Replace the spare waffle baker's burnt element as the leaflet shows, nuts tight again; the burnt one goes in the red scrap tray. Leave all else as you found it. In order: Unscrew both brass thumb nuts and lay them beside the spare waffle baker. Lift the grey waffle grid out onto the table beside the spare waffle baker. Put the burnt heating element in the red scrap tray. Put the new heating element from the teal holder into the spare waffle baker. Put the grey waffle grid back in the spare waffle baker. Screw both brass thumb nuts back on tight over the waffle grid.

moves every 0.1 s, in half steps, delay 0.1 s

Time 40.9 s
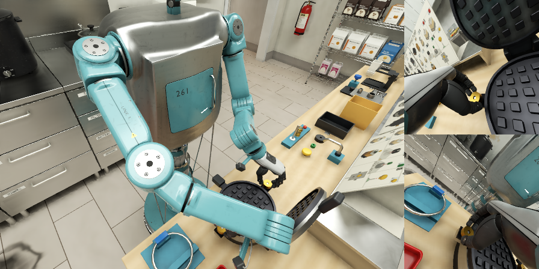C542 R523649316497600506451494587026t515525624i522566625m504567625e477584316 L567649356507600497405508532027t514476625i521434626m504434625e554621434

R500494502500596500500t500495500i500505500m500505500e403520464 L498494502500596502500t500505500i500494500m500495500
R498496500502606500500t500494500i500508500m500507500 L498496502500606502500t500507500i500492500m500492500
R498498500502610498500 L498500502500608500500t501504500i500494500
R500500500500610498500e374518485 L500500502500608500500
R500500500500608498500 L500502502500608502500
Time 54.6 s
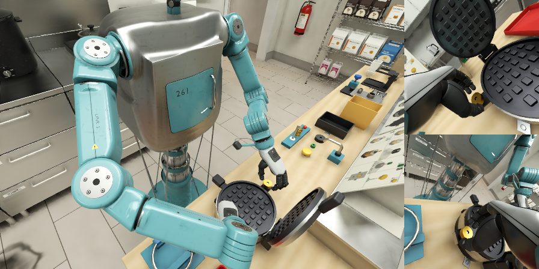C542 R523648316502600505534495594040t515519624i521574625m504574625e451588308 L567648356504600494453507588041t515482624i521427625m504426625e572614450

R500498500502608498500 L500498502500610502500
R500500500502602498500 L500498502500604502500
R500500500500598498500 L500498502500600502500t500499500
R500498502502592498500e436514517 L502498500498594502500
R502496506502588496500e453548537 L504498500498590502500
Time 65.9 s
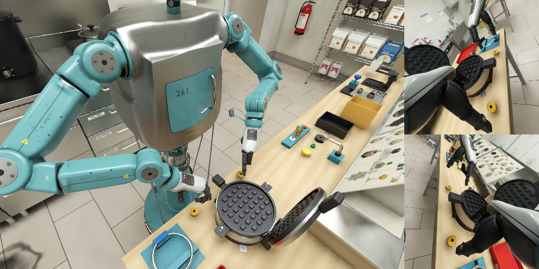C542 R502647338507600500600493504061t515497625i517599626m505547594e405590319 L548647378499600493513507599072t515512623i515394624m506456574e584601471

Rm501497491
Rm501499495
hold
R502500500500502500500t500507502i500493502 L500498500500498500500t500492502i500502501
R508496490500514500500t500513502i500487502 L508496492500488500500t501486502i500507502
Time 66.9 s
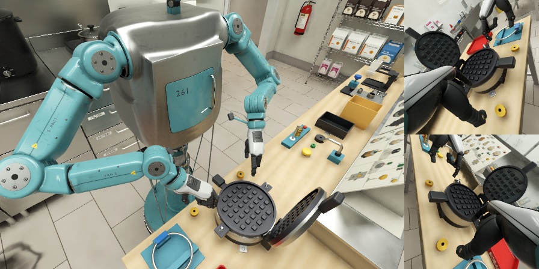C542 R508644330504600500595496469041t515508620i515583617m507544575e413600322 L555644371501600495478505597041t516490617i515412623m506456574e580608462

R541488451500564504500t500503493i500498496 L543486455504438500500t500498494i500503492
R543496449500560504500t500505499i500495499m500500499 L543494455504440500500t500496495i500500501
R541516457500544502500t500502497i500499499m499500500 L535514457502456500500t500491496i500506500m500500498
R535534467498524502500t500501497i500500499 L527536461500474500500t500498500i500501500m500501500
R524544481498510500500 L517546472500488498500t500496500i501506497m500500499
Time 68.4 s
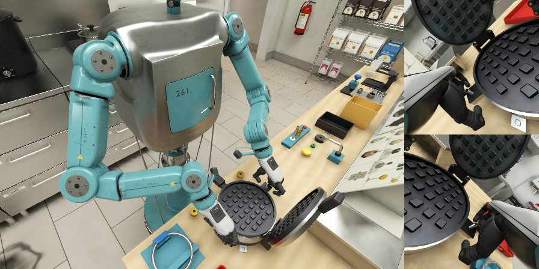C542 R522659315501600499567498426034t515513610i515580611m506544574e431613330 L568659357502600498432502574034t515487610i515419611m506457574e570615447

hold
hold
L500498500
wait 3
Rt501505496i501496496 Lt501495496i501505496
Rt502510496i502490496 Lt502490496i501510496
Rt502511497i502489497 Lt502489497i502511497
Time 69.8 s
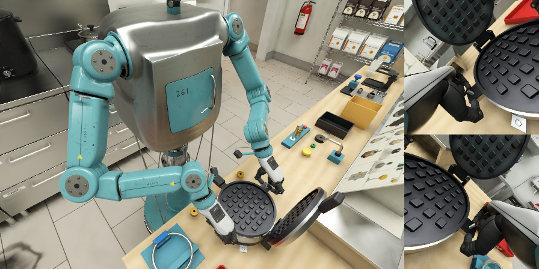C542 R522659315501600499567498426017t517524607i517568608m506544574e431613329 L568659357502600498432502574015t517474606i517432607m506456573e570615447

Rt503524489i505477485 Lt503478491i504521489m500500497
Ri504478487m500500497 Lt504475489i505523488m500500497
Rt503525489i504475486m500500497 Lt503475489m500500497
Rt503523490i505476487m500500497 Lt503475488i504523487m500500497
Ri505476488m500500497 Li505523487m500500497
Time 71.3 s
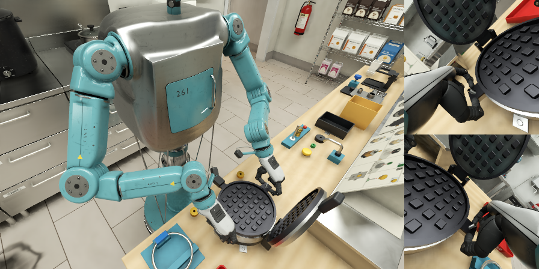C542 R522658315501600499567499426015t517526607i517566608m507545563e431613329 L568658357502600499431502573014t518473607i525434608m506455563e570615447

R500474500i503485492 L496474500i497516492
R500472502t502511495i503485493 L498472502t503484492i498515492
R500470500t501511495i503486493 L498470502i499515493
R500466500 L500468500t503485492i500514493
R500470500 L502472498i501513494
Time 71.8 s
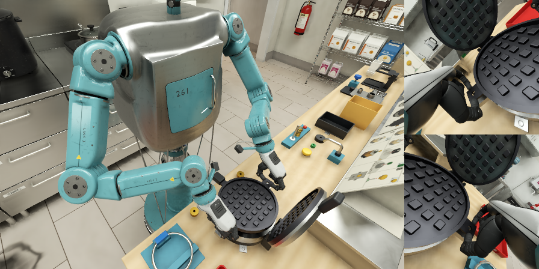C542 R522651315501600499567498426015t517526607i518566608m507545563e432612327 L568651358502600498432503574014t517474607i517434607m506455563e571614446

L502484498
L500492500
Li502513495
hold
R506498508 L506498506
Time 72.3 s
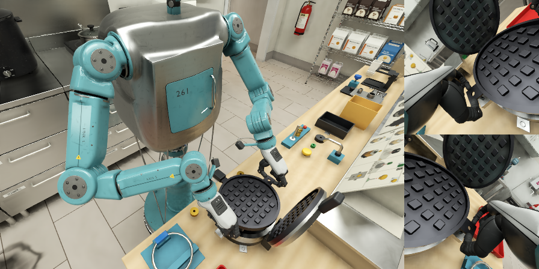C542 R522648315501600499567498426015t517526607i518566608m507545563e432611327 L568648357502600498433503574014t517474607i517434607m506455563e572614445

R520496520 L520500518
R539496535 L537500533
R555498549 L553498549e533478555
R563502557 L561496557
R567500560e575512526 L567496560
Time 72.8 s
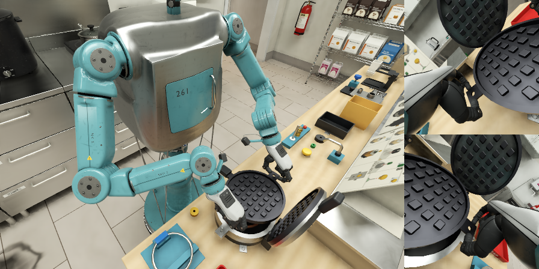C542 R531648323501600499567498426015t517526607i518566608m507545563e444615332 L577648365502600498433503574014t516474607i517434607m506455563e578610457

R567500562e577508528 L565496558
R567498560 L565496558
R567496560 L563498561
R565496560 L565498560
R565498560 L567500562
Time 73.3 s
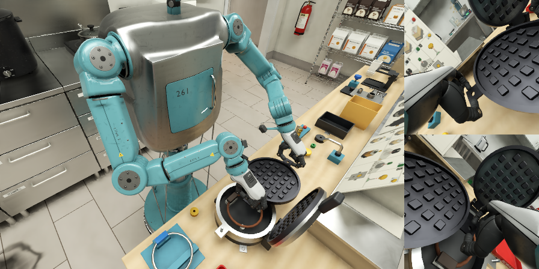C542 R549649339501600499567499426015t517526607i518566608m507545563e464616341 L595648381502600498433503574014t516473607i517433607m506455563e584600475

R567496560 L569498562
R561498557e563482533 L565498556
R549504547e552478517 L555502547
R533506531e536482507 L539506533
R514504514e516490502
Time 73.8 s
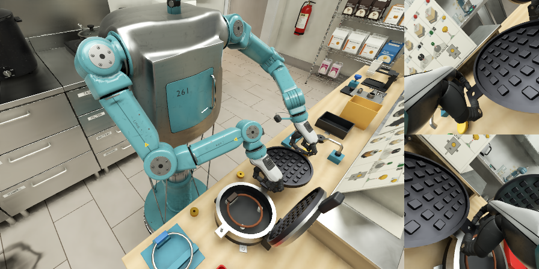C542 R565649354501600498567498426015t518526607i518566608m507545563e479612349 L611649396502600498433503574014t517474607i517434607m506455563e587589487

Re502496498 L504498504
L500496500
hold
hold
R498500500e502498492 L500502500
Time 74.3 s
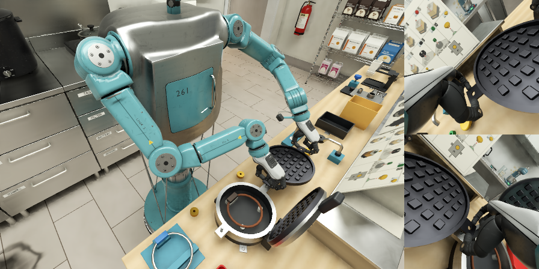C542 R566650355501600499567498426015t518526607i518566608m507545563e480612349 L612649397502600498433503574014t517474607i517434607m506455563e587589487

R498504500e502494488 L498504500
R500508500e502494488 L498508500
R500506500e504492488 L500506500
R502502498e504492488 L498504500
R500500500e504492488 L498502500
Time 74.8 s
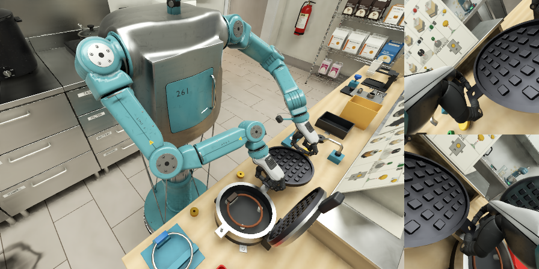C542 R566651355501600498567498426015t518526607i518566608m507545563e480610346 L612651397502600498433503574014t517474607i517434607m506455563e586590487

R496500504e502494490 L498502500
R496502506e502494490 L500502500i502512495
R500504502e504492490 L500504500500500502500
R502506500e504492492 L498504498
hold
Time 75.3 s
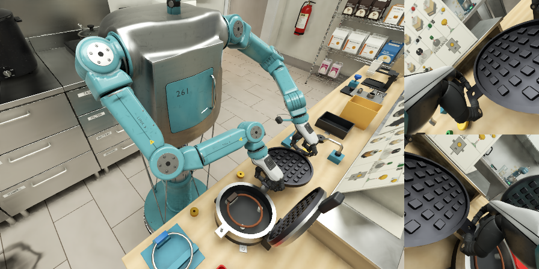C542 R566653355501600498567498426015t517526607i518566608m507545563e481608344 L612653397502600499433502574014t517474607i517433607m506455563e586591487

hold
L498498500
hold
R500500502 L500502500
R500508502e502498498 L498508500
R500514502e504494494 L498514500
R500516500e504494492 L498516500
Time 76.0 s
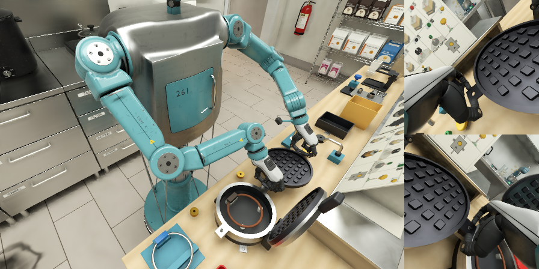C542 R566655355501600499567498426015t517526607i518566608m507545563e481608343 L612654397502600498433502574014t516473607i517433607m506455563e585591487

R500512500e502496496 L498514500
R500510498e502498498 L498510500
R500506498 L500506500
R500502500
Rt502511494i502486494 L500500500
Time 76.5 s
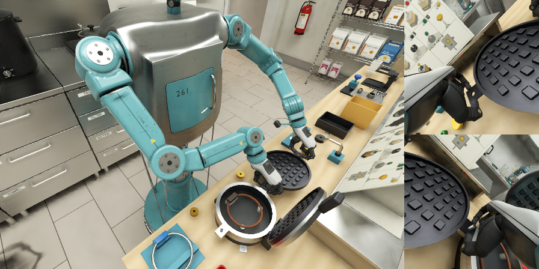C542 R566658355501600499567498426015t517526607i518566608m507545563e482607342 L612658397502600498433502574014t517474607i517433607m506455563e585593486

hold
hold
R500500500t501507497i501492497
Rt500501500i500499500
Rt500499500i500501500
R500502500t500498500i500501499
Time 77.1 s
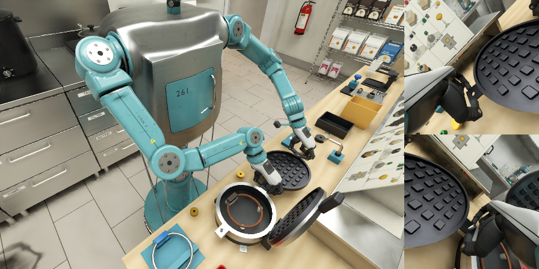C542 R566658355501600499567498426016t517525607i518567609m507545563e482607342 L612658397502600498433502574014t517473607i517433607m506455563e585593486

Rt500497500i500501499
Rt500497500i500502500
Rt499492500i499508500m500499504 Lt504484492
Rt498488504i498513503m500499506
Rt498492503i498510503m500500506
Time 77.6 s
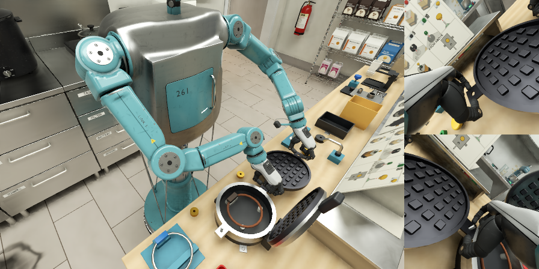C542 R566658355501600499567498426025t517519608i518573608m507544565e482607342 L612658397501600498433502574014t517473607i517433607m506455563e585593486

Ri498505502m500500506
Rm500500505
Rm500500504
R500490500
R500474500
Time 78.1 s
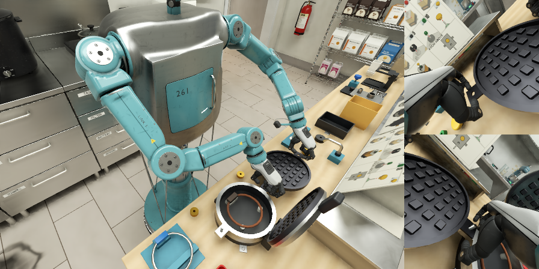C542 R566658355501600499567498426035t515512610i515581611m507544573e482607342 L612658397501600498433502574014t517473607i517433607m506455563e585593486

R498460500m500500501
R498454500
R498456498
R500462498
R500472500
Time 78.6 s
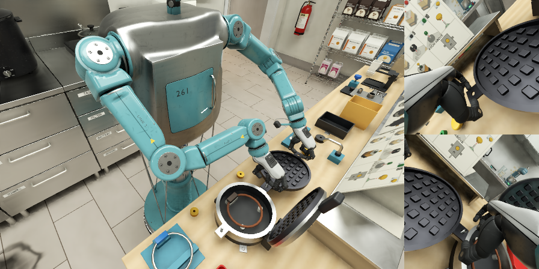C542 R565647355501600499567498426035t515512610i515581611m507544574e483605340 L612658397502600498433502574014t517473607i517433607m506455563e585593486

hold
R500496500
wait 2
Ri500501501
Rt501497505i500506507m499500509
Rt503489512i502515513m498510531
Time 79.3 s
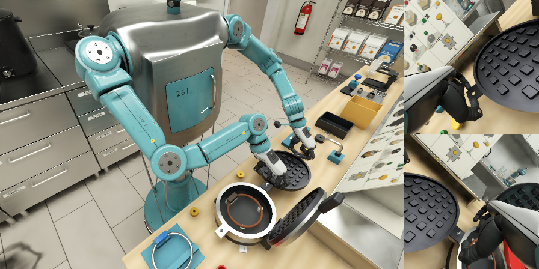C542 R566645355501600499567498426036t515512611i515583613m506543576e483604340 L612658397502600498433502574014t517473607i517433607m506455563e585593486

Rt499481512i503519511m498540547
Rt499480507i505514506m498553540
Rt500487502i505506502m500550520
Rt500495500i503504500m500529503
Rt500498499m500514499
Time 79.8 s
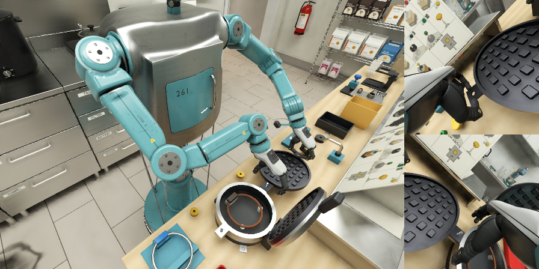C542 R566645355501600499567498426096t516489623i521604625m504601626e483604340 L612658397502600498433502574014t517473607i517433607m506455563e585593486

hold
R496500500t499506501i500496501m500497500
R474496499t499512501i500490501m500490500
R450494497t499517502i500488501m500488500e467508475
R428490496502500502500t500514501i500489500m500488500
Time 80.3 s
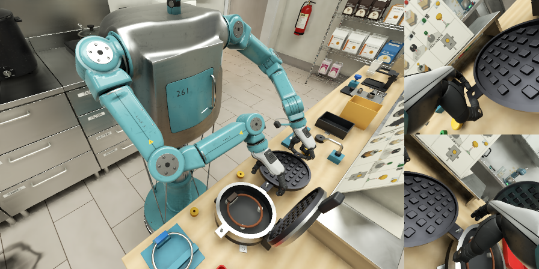C542 R560644355501600499567498426081t515500624i521595626m504597625e479606337 L612658397502600498433502574014t517473607i517433607m506455563e585593486

R416490494t500512500i500490500m500488500
R414492486t500510500i500490500m500488500
R417496478502500502500t500511500i500490500m500488500
R431508470t500510500i500490500m500488500e437502465 Lt504484491i502512496
R449522467t500509500i500489500m500488500e445498471
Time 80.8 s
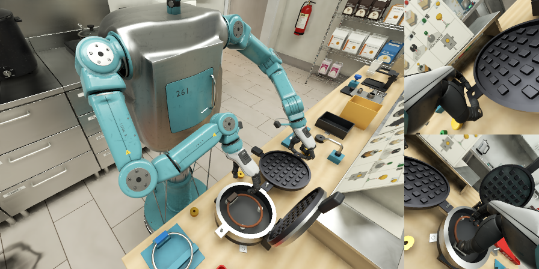C542 R539643350501600500568500426047t515517625i521580626m504579625e462608328 L612658397502600498433502574014t517473607i517433607m506455563e585593486

R471534477t500509500i500488500m500489500
R488540488t500503499i500495499m500498499
R496528496t502520494i500486496m500493497
Rt500503500i500497500m500497500
Rt501512497i500491498m500495499 Lt503486492
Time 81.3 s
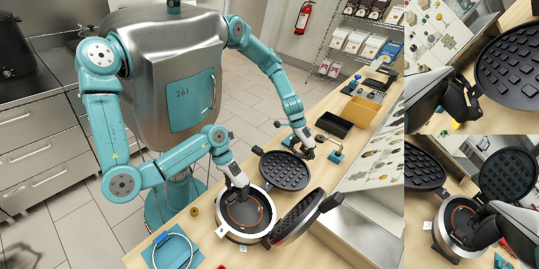C542 R535650347500600500568500426017t516533622i521563624m504567624e456609327 L612658397502600498433502574014t517473606i517433608m506455563e585593486

Rt499493503i500504502m500501502
R500502502m500501501
R502514500t499493502
R502528500
R502530500
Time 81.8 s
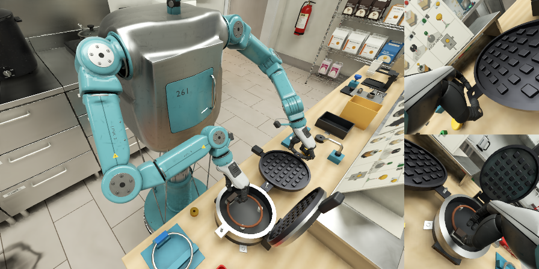C542 R536653347500600500568500426025t515527625i521567626m504567625e456610328 L612658397502600498433502574014t517473606i517433608m506455563e585593486

R500526502
R500524502
R500522500
R500512500
hold
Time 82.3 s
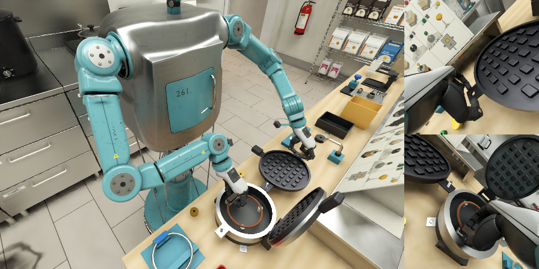C542 R536658347500600500567500426025t515527624i521567626m504567625e455612329 L612658397502600498433502574014t517473606i517433608m506455563e585593486

hold
Rt501506500i500494500m500495500
hold
Rt500506500i500494500m500495500
Rt500501500i500498500m500500499
Rt501514495i500491496m500496498
Rt503526489i499483493m500492496
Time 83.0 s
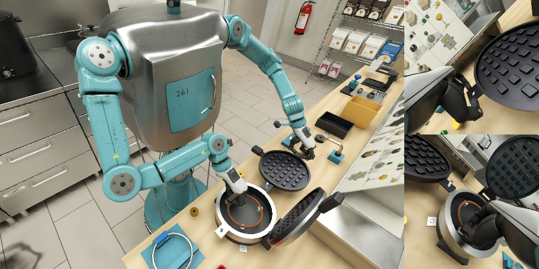C542 R536659347500600500568500426014t515533624i521561625m504562624e455612329 L612658397502600498433502574014t517473606i517433608m506455563e585593486

Rt504531486i499480491m500491496
Rt504532485i499479491m501490496
Rt504533484i499477490
Ri499478490
Rt504531485i498479491
R500496498t503528487i499481492m500492497
R500488498t504527488
R500482498t504526489i503482493m500493497
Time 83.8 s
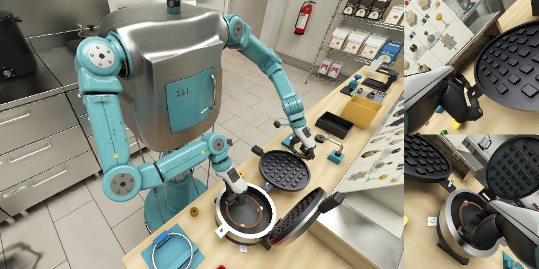C542 R536658347500600500568500426012t515534624i518561625m505561624e455612329 L612658397502600498433502574014t518473606i517433608m506455563e585593486

R498480500t503525489i501483493
R496474500t503524490e508490492
R498460500i499484494e512486488
R498450500
R500450500
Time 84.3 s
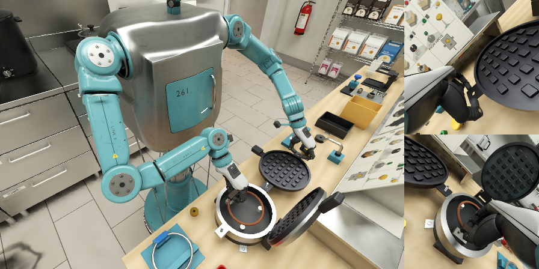C542 R535650347500600500567500426012t515534624i521561625m505562625e456609326 L612658397502600498433502574014t518473606i517433608m506455563e585593486

R500464500
R500482500
hold
Rt503523491
hold
R490492496
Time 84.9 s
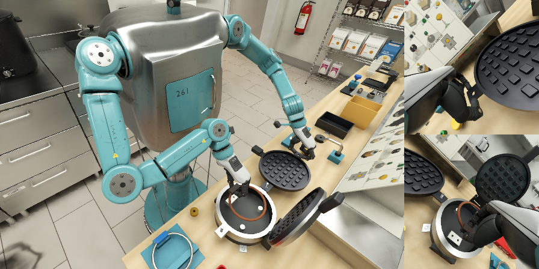C542 R535644347500600500568500426012t515534624i520561625m505562625e457608326 L612658397502600498433502574014t518473606i517433608m506455563e585593486

R474476491
R457470473
R445476449500500502500
R438486429e423466458
R438494417502500502500e413458458
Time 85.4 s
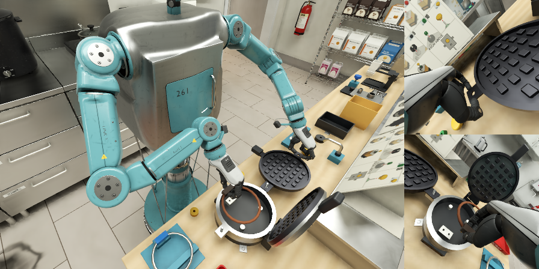C542 R525639339499600501568501426012t515534624i520561625m504562625e445604319 L612658397502600498433502574014t518473606i517433608m506455563e585593486

R438498413502502502500e407454464
R436500415502500504500e409452472
R440502413502500504500e415448478
R448508407502500502500
R462516405502500502500
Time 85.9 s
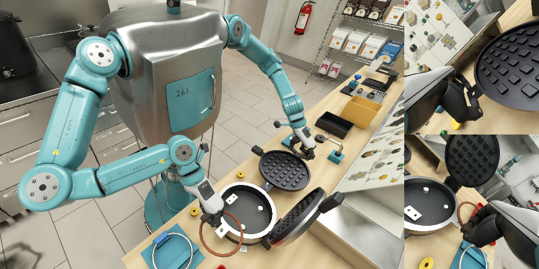C542 R509639316497600503567504426012t515534624i520561625m504562625e422591311 L612658397502600498433502574014t518473606i517433608m506455563e585593486

R478524406504500502500
R496530412504502502500
R510536418502502502500
R522540423500500502500
R526540427500500502500
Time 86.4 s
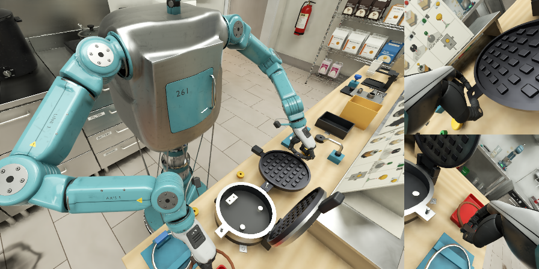C542 R507647293494600506567508426012t515534624i520561625m504562625e421588310 L612658397502600498433502574014t518473606i517433608m506455563e585593486

R526542429502500502500
R524542433
R519542448500500500500
R513540470
R508536488
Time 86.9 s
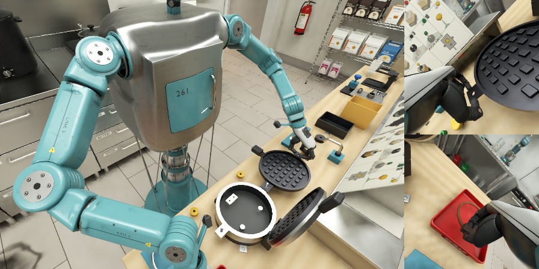C542 R513658276493599508567511426012t515534624i520561625m504562625e432592310 L612658397502600498433502574014t518473606i517433608m506455563e585593486

R502532498e512506502
R500522502e506502500 Lt502486493
Re502502502
hold
hold
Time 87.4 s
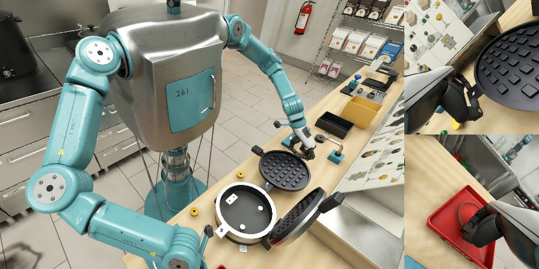C542 R513664275493599507567510426012t515534624i520561625m504562625e433593311 L612658397502600498433502574014t517473606i517433608m506455563e585593486

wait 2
Rt502518493i500487495m500493497
Rt501506498i500496499m500498499
R500496500t500499500i500501500m500501500
R500488500t500499500i500502500m500502500
R498466498t500499500i500502500m500502500
R496446502498500498500t500498500i500502500m500502500
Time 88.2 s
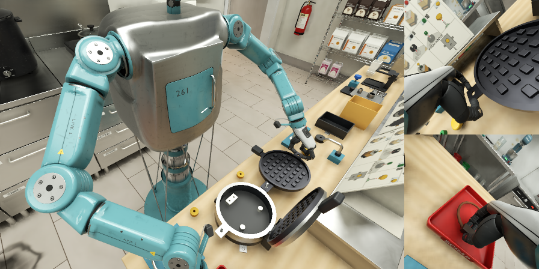C542 R513662275493599507567510426017t515532624i521563625m504563625e432592310 L612658397502600498433502574014t517473606i517433608m506455563e585593486

R488436514496500496500t500494500i500505500m500505500
R475440529496500496500t500491500i500507500m500507500
R455464551496500498500
R438486571498500498500
R428498580498500498500m500501501
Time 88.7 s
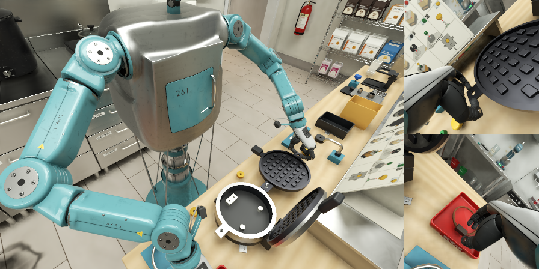C542 R506649283496600503567505426032t515524624i521570625m504571625e418587311 L612658397502600498433502574014t517473606i517433608m506455563e585593486

R424502580498500498500
R424502580498500498500e426462518
R424502580498500498500t500500501
R426504582500500498500
R434510580500498498500
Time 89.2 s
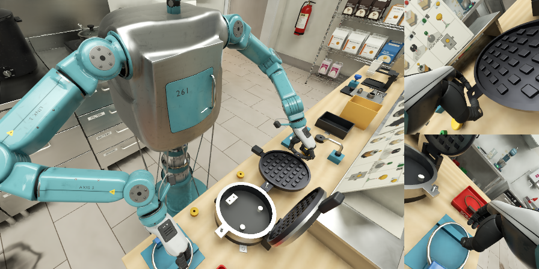C542 R486649304498600501567501426034t515523624i521571625m504571626e399578316 L612658397502600498433502574014t517473606i517433608m506455563e585593486

R453524557
R473536531500500500500
R488528510
R496510504500500500500
hold
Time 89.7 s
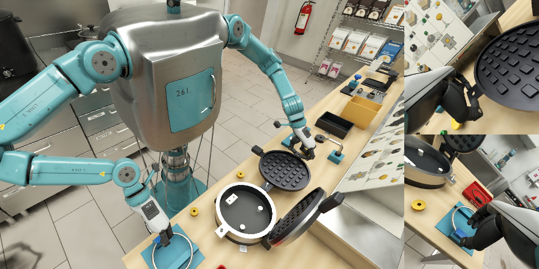C542 R477655315499600500567500426033t515523625i521571625m504571626e395577319 L612658397502600498433502574014t517473606i517433608m506455563e585593486

R500500500
R500502498
R500514498
R500526498
R498530498
